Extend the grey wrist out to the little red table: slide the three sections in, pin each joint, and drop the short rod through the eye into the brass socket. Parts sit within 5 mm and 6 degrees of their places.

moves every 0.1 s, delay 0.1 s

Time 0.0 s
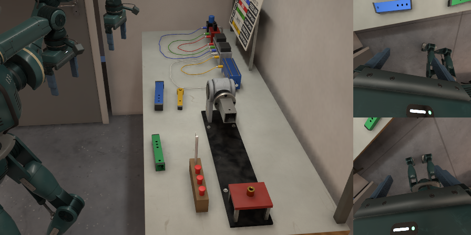C536 R415641493500600499471499404110e374601433 L443651594500600500471500404110e372609615

hold
B501501501
B504504505
B509509510
B514514515
B518519519
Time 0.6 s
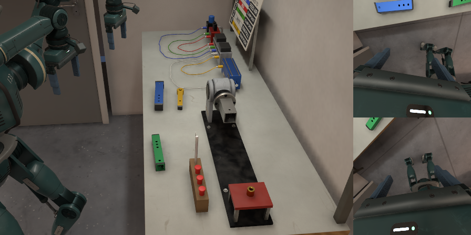C536 R417641495500600500473500404110e377601434 L444651597501600500473501404110e372609617

B522523524
B525526528
B528529532
B531533535
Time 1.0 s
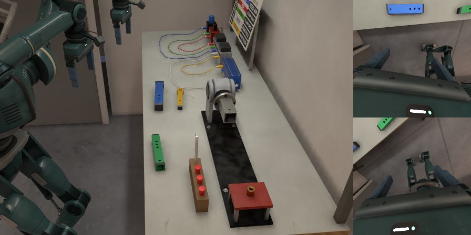C536 R429641508500600500479500402110e393601444 L449651611501600500479500402110e376609626

B533536538
B535538540
B536539541
B538540543
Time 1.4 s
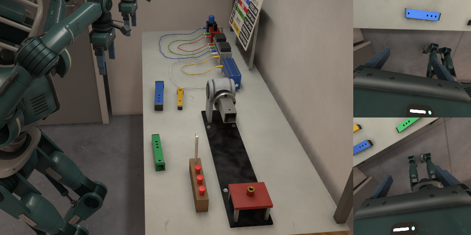C536 R445641529500600499490499401110e416601462 L454651634500600500490500400110e379609641

B538540543
B537539542
B536539542
B535538541
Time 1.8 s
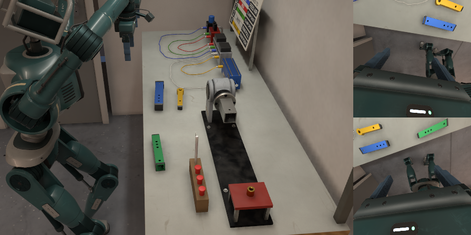C536 R461641556500600499502499400110e441601485 L457651661500600500503500400110e382609658

B534536538
B532534535
B529531533
B526527530
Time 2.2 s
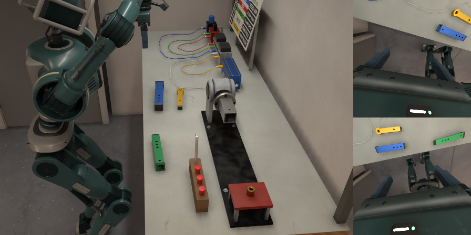C536 R473641582500600499514499401110e461601510 L456651685500600500514500401110e382609674

B522523525
B519519521
B514515516
B510510511
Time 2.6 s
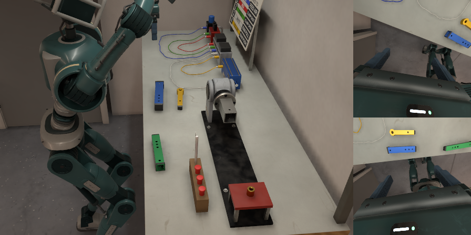C536 R479641600500600499521499402110e472601527 L454651702500600500522500402110e381609685

B506505506
hold
hold
hold
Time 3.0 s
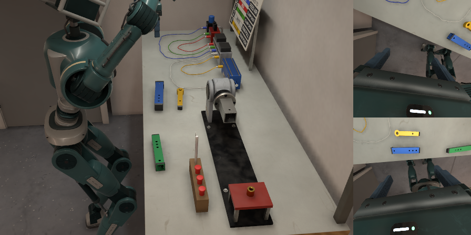C536 R480641605500600499524499403110e475601532 L453651706500600500524500403110e381609688

hold
hold
hold
hold
R500508501500497500460
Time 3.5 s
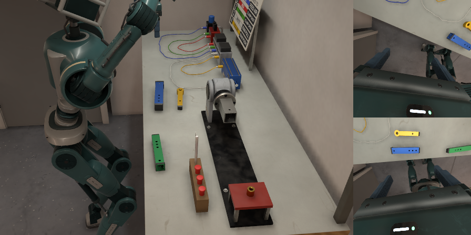C536 R480641605500600500524499403110e475601532 L453651706500600500524500403110e381609688

R500518502500493500460
R501534504500485500462
R502546505500478500500
R501553506500472500500e520523503
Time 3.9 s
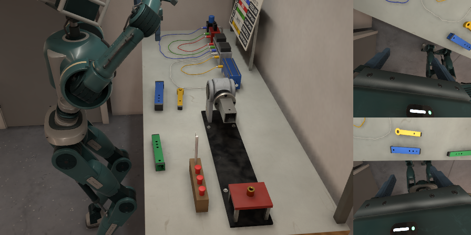C536 R481649606501600500534499406086e479604532 L453651706500600500524500403110e381609688

R501554506501469500500e519524504
R501555506501467500500e519527505
R501556506501466500500e519530507
R501556506501465500500e517532509
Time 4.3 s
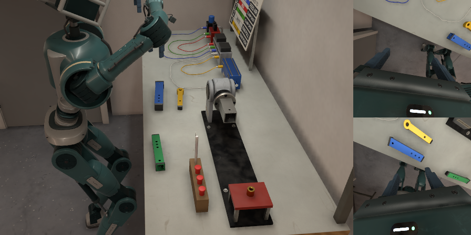C536 R481672608500600500571500430066e487615534 L453651706500600500524500403110e381609688

R501555506501466500500e515532509
R501556506501467500500e513533510
R502555506501470499500
R501554505501474499500
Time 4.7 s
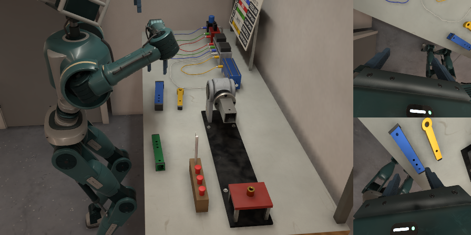C536 R482696611500600501596501473066e494628537 L453651706500600500524500403110e381609688

R500550505500480499500
R500539503500488500500
R500525501
R501511500
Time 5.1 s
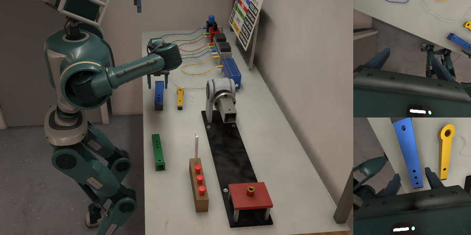C536 R482716613500600501600500502066e497641542 L453651706500600500524500403110e381609688

hold
R500500500
R500500500
R501501500
R502506501
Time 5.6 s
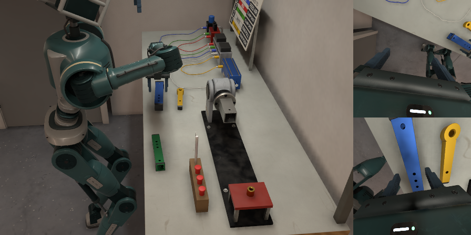C536 R482719613500600501600500503066e497643542 L453651706500600500524500403110e381609688

R502513501500501500500
R502520501
R501523501
R500522500e500509504
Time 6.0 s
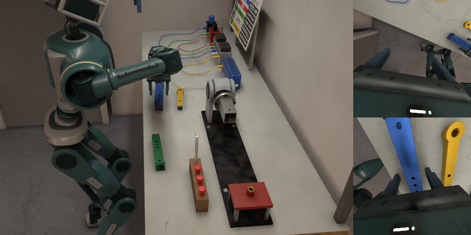C536 R483726613500600501600500502066e497646543 L453651706500600500524500403110e381609688

R500516500
R500509500
hold
hold
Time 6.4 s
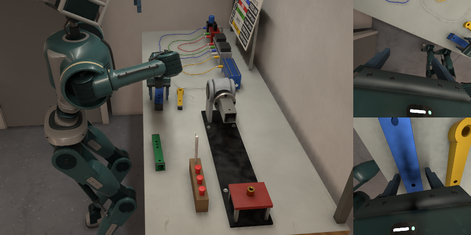C536 R483731613500600501600500502066e497649545 L453651706500600500524500403110e381609688

R500500500500500499463
hold
R500500500500500500500
hold
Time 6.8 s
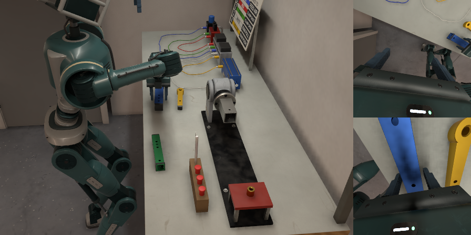C536 R483731613501600501600499502052e497649545 L453651706500600500524500403110e381609688

hold
hold
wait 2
R500492500
R500483498500501500500
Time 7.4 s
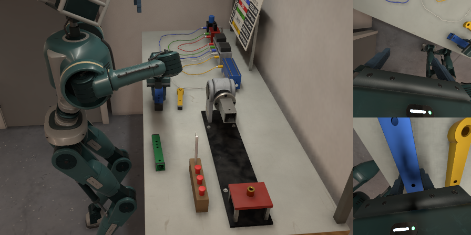C536 R483731613500600501600500502040e497649545 L453651706500600500524500403110e381609688

R501477488500508500500
R500475475500516501500
R503477461500525501500
R506479451500531500500e503476453
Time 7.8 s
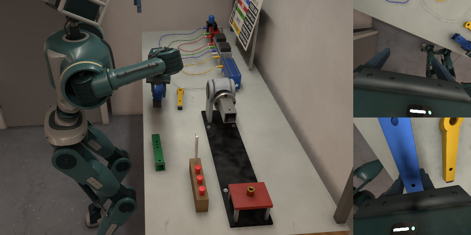C536 R483723608500600501600500490040e498643539 L453651706500600500524500403110e381609688

R510482447499536501500e500477448
R512483447499539501500e496479447
R515483447499543501500
R517483447500544501500
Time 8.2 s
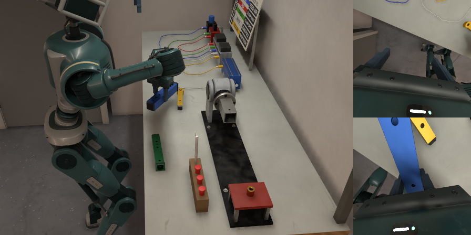C536 R487716587500600501582500443040e498634517 L453651706500600500524500403110e381609688

R520484449500545501500
R522485449499546500500e482491449
R523485451499546500500e479492453
R524484452499546500500e477495455
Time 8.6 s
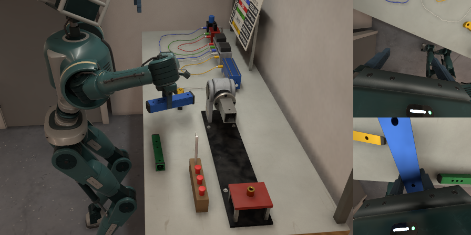C536 R495709565500600501530501404040e493630494 L453651706500600500524500403110e381609688

R526485452499547501500e476499459
R529485453499547500500e476500463
R531485454499545500500e479507467
R533485455500544500500e482513470
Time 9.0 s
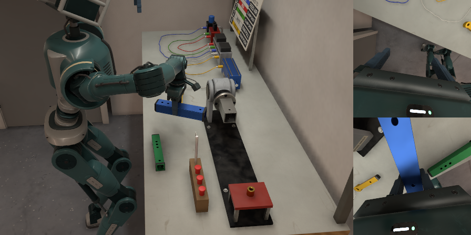C536 R506703545500600500462500407040e483629476 L453651706500600500524500403110e381609688

R535486455500543500500
R537486456499541500500e489511483
R539486459498538500500e495509491
R541487462499535500500
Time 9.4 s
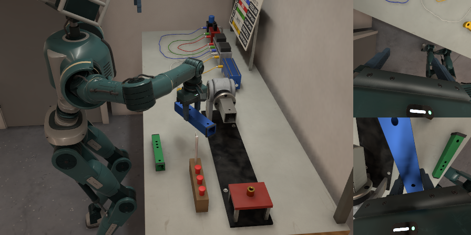C536 R520697526500600501415500447040e476634466 L453651706500600500524500403110e381609688

R543490467499528499500
R542493473499521499500
R533499484499511499500
R523503494
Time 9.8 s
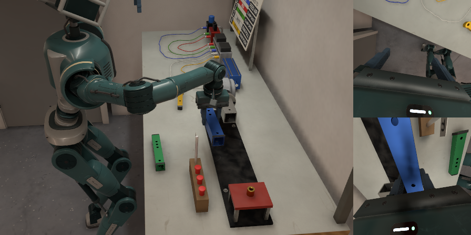C536 R537693512499600500401499488040e478635467 L453651706500600500524500403110e381609688

R511503499499500499500
hold
hold
R502500493
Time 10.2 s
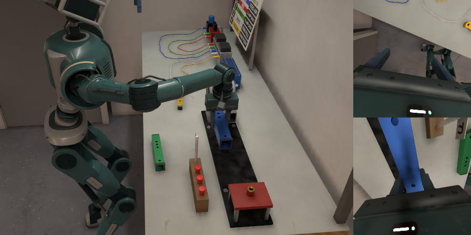C536 R543694510500600500400500491040e480636469 L453651706500600500524500403110e381609688

R505502485
R511505476
R518507474
R526507482
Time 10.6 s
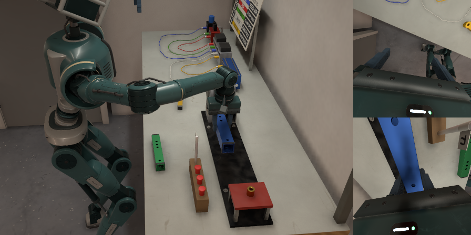C536 R545696504500600500400500491040e480637468 L453651706500600500524500403110e381609688

R531506493499500499500
R524504504
R512502511
R504499513e506496510
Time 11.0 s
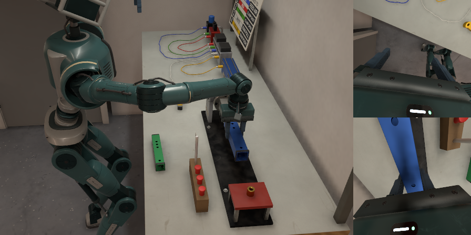C536 R556699500500600500400500491040e486639474 L454651706500600500524500403110e381609688

R500498513e503494507
R499498516
R498499519
R498499522
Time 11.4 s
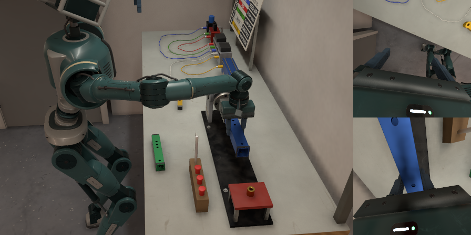C536 R557699506501600499400501491040e488638478 L453651706500600500524500403110e381609688

R498499523
R498499523
R498499522
R498499519
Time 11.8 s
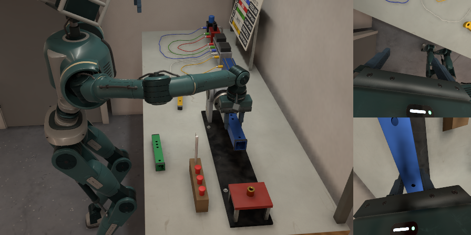C536 R556699515501600499400500491040e490637481 L453651706500600500524500403110e381609688

R498499516
R499499510
hold
hold
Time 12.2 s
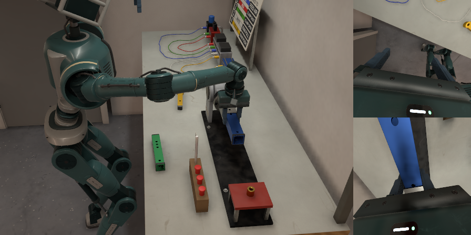C536 R555699522501600499400501491040e491637484 L453651706500600500524500403110e381609688

hold
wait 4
R500500499500500500514
hold
hold
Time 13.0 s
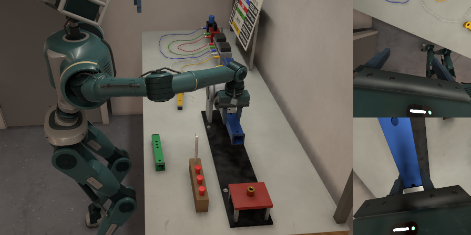C536 R556699522501600500400501491042e491637484 L453651706500600500524500403110e381609688

R499500500
R499495500
R500487500
R501478499
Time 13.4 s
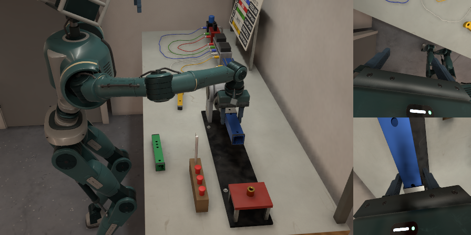C536 R555698522501600499400501491054e491637484 L453651706500600500524500403110e381609688

R502472496
R503473484500500500492
R503481466
R499490451e487498479
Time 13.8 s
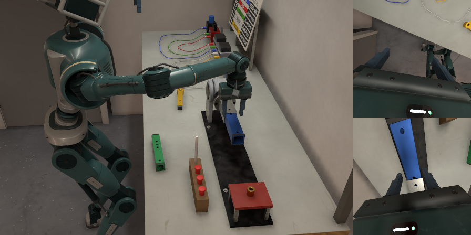C536 R556688519501600500400501491048e490634484 L453651706500600500524500403110e381609688

R493496445
R485499445
R477502447
R470504452
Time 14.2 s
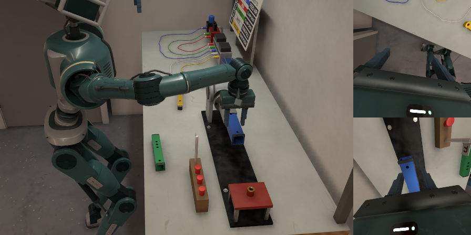C536 R553685497501600500400501491046e482634472 L453651706500600500524500403110e381609688

R463507457
R458512463500500501500
R455519470
R459528479
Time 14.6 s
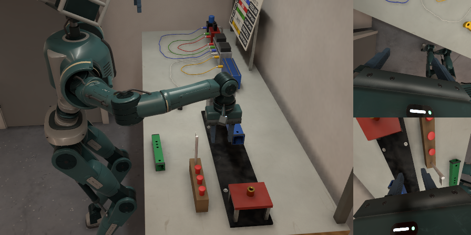C536 R538688479501600500400501491046e467641456 L453651706500600500524500403110e381609688

R466538488
R478538495
R490531498
R497519500
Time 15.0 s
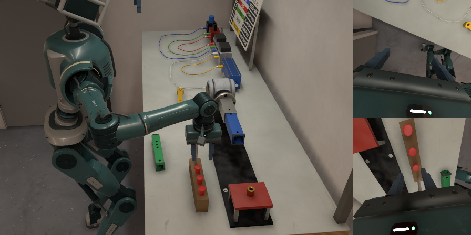C536 R524703472500600500400500491046e454653447 L453651706500600500524500403110e381609688

R500508500
hold
hold
hold
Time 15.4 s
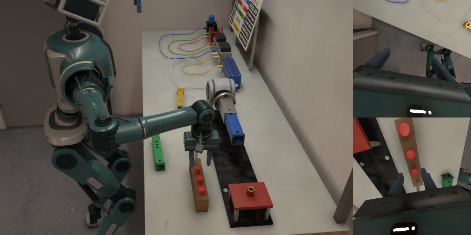C536 R523708472500600500400500491046e453654446 L453651706500600500524500403110e381609688

hold
R497505502
R495510504
R495516504
R497519503
R498518502
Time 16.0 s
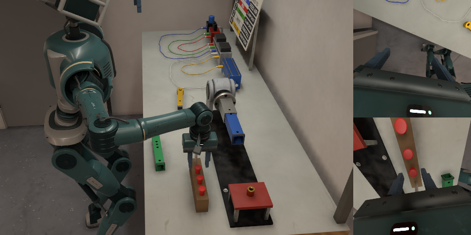C536 R522711474500600500400500491046e452655446 L453651706500600500524500403110e381609688

R499513501
R500507500
hold
hold
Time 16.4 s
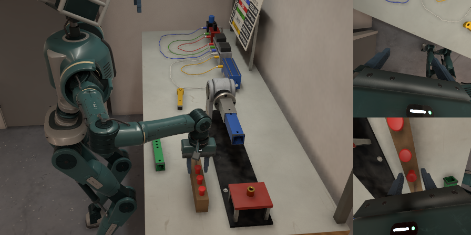C536 R522717474500600500400500491046e452655446 L453651706500600500524500403110e381609688

R500500500500500500466
hold
hold
hold
